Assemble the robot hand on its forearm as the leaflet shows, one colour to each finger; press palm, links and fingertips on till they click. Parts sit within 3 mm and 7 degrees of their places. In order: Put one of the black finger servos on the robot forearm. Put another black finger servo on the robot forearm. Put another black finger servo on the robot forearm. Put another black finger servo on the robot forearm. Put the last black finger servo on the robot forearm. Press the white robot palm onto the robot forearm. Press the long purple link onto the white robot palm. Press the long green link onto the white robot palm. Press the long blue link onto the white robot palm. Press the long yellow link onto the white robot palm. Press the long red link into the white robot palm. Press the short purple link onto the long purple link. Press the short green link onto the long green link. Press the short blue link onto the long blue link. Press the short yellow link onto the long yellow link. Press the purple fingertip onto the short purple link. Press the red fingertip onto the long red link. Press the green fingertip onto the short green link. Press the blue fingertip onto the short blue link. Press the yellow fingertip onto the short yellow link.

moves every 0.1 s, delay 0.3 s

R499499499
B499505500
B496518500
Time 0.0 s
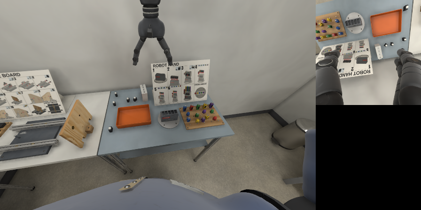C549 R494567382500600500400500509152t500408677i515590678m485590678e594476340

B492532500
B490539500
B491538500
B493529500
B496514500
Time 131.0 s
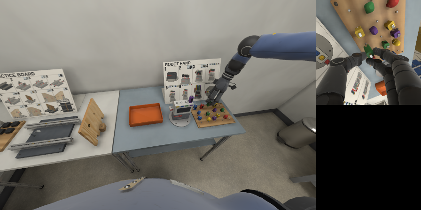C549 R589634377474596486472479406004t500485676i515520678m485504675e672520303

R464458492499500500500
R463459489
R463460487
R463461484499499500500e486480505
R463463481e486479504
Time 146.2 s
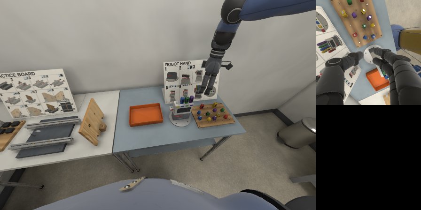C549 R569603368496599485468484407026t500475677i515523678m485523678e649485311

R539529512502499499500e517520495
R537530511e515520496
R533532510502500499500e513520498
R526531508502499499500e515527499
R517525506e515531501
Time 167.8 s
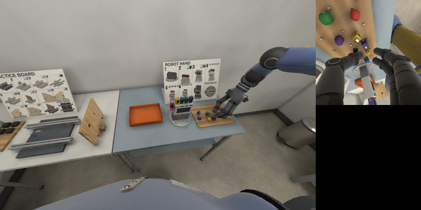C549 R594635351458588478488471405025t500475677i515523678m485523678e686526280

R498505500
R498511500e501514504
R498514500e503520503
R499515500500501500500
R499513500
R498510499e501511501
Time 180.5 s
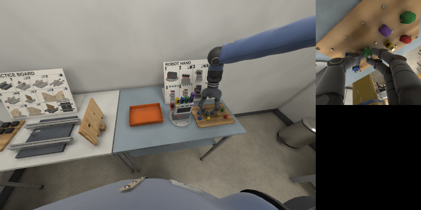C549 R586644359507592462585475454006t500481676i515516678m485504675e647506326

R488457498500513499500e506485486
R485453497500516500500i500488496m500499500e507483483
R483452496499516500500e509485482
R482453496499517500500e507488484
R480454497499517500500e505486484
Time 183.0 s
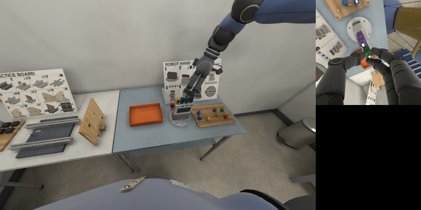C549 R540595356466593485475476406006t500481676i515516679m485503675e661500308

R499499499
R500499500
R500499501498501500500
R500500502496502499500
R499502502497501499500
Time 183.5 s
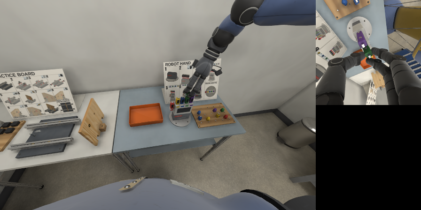C549 R540596356466593485475476406006t500481676i515516679m485503675e661501308

R499502500
R500502498
R500502498
R499503499
R498503499e500500500
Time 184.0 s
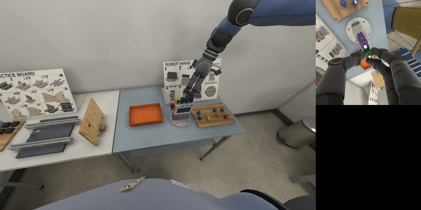C549 R541597357467592482474472408006t500481676i515516679m485503675e660501310

R498503499
R499502499
R499502499
R499503499
hold
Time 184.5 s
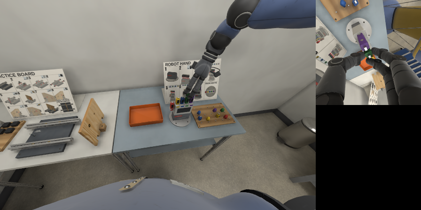C549 R541599357467593482474472408006t500481676i515516679m485503675e660501310

hold
R499500499t500504499i500490496
R499499499t500501500i500496499
R498499499t500499500i500501500m500501500
R498498499t500498500i500502500m500502500
Rt500497500i500503500m500504500
Rt500496500i500504500m500505501
R499499499t500493500i500506500m500515502
Rt500496500i500504499m500515502
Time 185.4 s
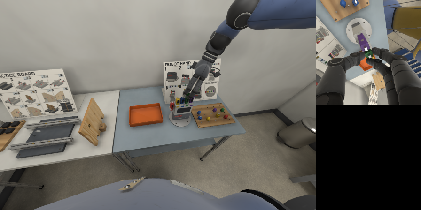C549 R541599357467593482474472408009t500480676i515518679m485504675e660502311

Rt500499500
R499497499m500506501
R499491499500502499500
R500485499499504499500m500502500
R503479498499508498500
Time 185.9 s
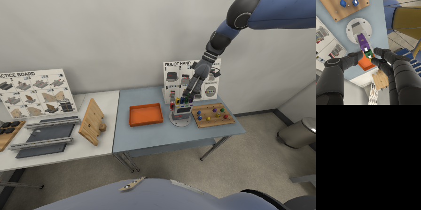C549 R541599357467593482474472408025t500474676i515523678m485520677e660502310

R505476498499513496500m500501500
R505478498498516495500e503490489
R505482498497517495500e504491489
R506484498497517496500e503494490
R507486498497517496500e504496491
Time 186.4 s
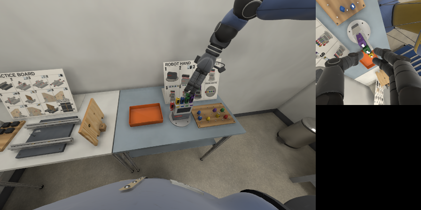C549 R543591357468593485461472412026t500475676i515524678m485523678e661499307

R507488497497517496500e504498492
R508490497496517496500e504498492
R508493497496517496500
R508495497496517496500
R509497497496517497500
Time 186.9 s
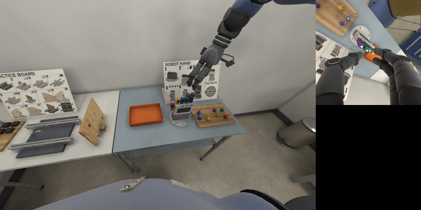C549 R547583356471595490433472432026t500475676i515524678m485523678e663495301

R510499497496517497500
R510503496496517497500
R509505496495517498500e508506493
R509508496495517498500e509508493
R510511496495517498500e510511493
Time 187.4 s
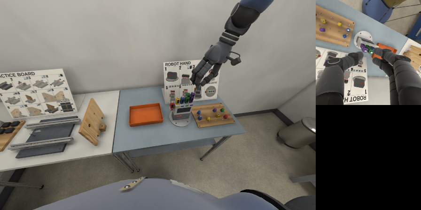C549 R553581355473596492413472460026t500475676i515524678m485523678e665495298

R510514496495517499500e511514493
R510516496495517499500
R509519496495517499500
R509521495495517500500
R509522495496517501500
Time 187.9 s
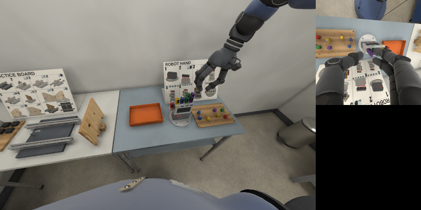C549 R559587353473596492404473494026t500475676i515524678m485523678e670500295

R509524496496517501500
R508526496495517501500e513520490
R507527496495518501500
R507528496496518501500
R507529495496517502500
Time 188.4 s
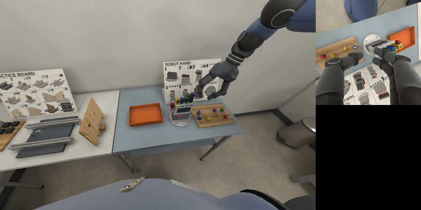C549 R564599352470595492408473528026t500475676i515524678m485523678e676510291

R507532495496517503500
R506534496497516503500e513525484
R505537497498514502500e509521488
R503537497498511501500
R501530498499506501500
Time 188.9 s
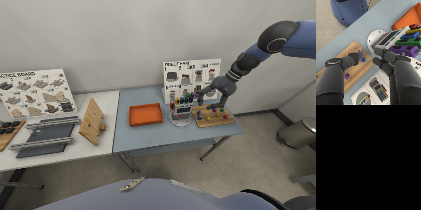C549 R569617350464593494424474559026t500475676i515524678m485523678e683523286

R500521499
R499510499
hold
hold
R499505499
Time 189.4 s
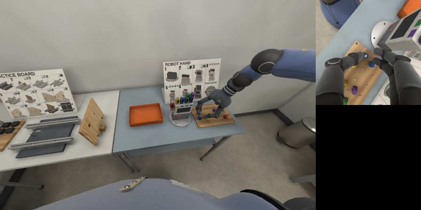C549 R570635349461592497435475572026t500475676i515524678m485523678e685532284

R499511499501500500500
R499514500
R498514500
R498513499
R499510499
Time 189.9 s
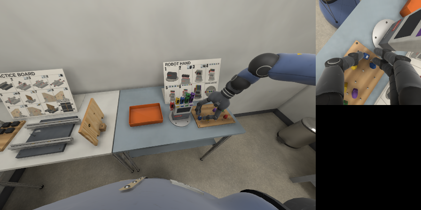C549 R570639349461592498435474571026t500475676i515524678m485523678e686535285

R499506499e501501499
R499503499
hold
hold
Rt500503500i500496500m500496500
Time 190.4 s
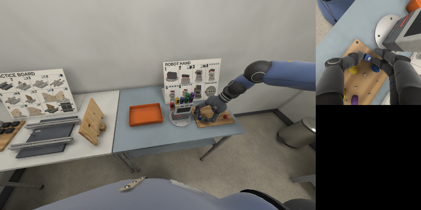C549 R570645349461592498435474571026t500475676i515524678m485523678e685537286

Rt500504500
Rt500504500i500496500m500496500
Rt500504500i500495500m500495500
Rt500504500
Rt500504500i500495500m500499500
Rt500499500i500495500m500501500
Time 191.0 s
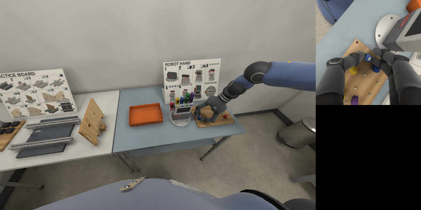C549 R570645349461592498435474571018t500479676i515520678m485519678e685537286

Ri500495500
Ri500495500
Ri500495500
Ri500495500
Rt500502499i500499499m500497499
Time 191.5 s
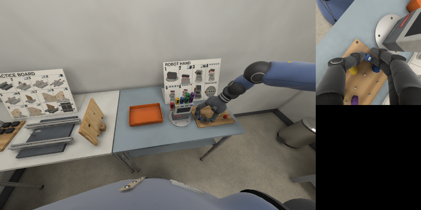C549 R570645349461592498435474571014t500480677i515513678m485519678e685537286

Rt500506498i500498498m500494498
R499498499t500510497i500496498m500492498
R499491499t500510497i500495498m500492498
R499481499t500508497m500492497
R497468499m500489496
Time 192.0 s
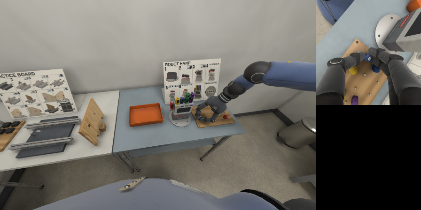C549 R570645349461592498435474571010t500481676i515508677m485518678e685537286

R494457498e500483493
R491450497500501499500e498479495
R488447497e498479496
R486447498499501500500e496478498
R485448498499502500500e495478499
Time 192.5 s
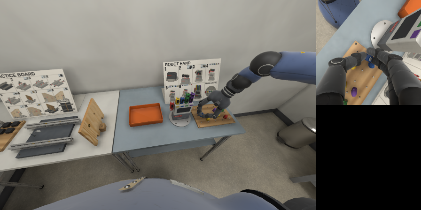C549 R569630349461592499435474572005t500483676i515504675m485518678e685529283

R483448498499502500500e495478500
R480448499499502500500e493477503
R476450500499502500500e490476507
R472454501499502501500e488476509
R467462503499503501500
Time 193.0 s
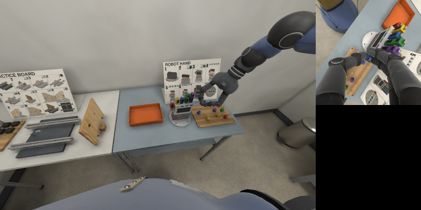C549 R562604348462592500438474574005t500483676i515504675m485518678e683518283

R462473505500504500500
R461497508500505500500
R465518509500505501500e484501528
R476526508500503501500e490508522
R486525504500502501500e496512515
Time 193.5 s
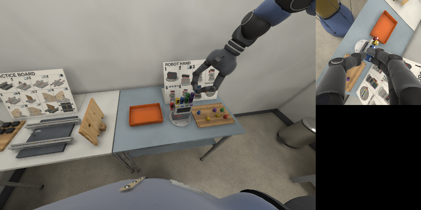C549 R546582350462592502442474578005t500483676i515504675m485518678e673504292

R493519501e501512507
R497512500e503509502
R498505499
hold
hold
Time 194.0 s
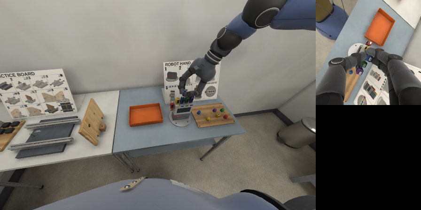C549 R535594353461592503447475581005t500483676i515504675m485518678e666506304

hold
R499499500502501500500
R499499499505503499500
R499500498506503498500
R498501498
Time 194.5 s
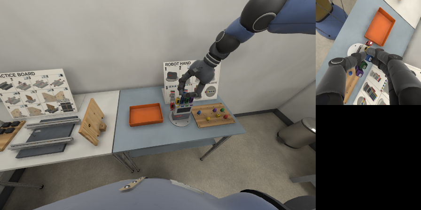C549 R535595353461592504447474581005t500483676i515504675m485518678e667506304

R498502499
R499503500
R499503500
R499503499
R499503499
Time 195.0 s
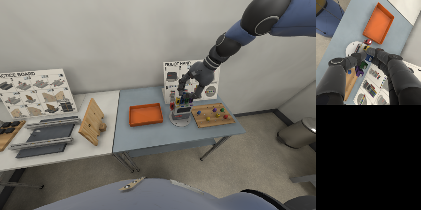C549 R535597354463592511449470581005t500483676i515504675m485518678e667506304

R499503499t500506498i500498499m500488496
R499503499
R499503499
hold
hold
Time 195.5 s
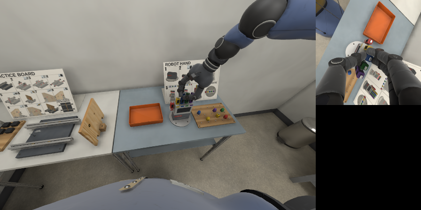C549 R535599354463592511449470581005t500483676i515503675m485518678e667507305

R499500499t500504499i500499500m500491497
R499498499t500502500m500497499
Rt500499500i500501500m500501500
R498498499t500498500i500502500m500502500
Rt500497500i500504500m500503500
Rt500496500i500505500m500504500
